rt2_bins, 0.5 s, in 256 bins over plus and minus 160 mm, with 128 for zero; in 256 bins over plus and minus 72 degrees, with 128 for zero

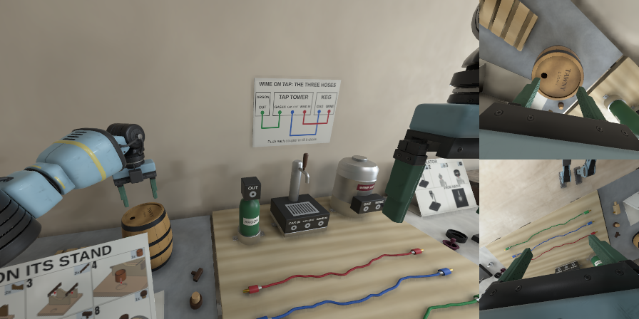R 355 -247 438, 0 0 -100, 0 100 0, 110. L 664 322 254, 1 0 -100, 58 -82 0, 72. Base. Camera 181 0 565, 94 0 -34, 0 -100 0

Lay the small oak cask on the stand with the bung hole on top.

0 128 128 128 128 128 128 0 125 126 100 128 129 128 89 128 128 128
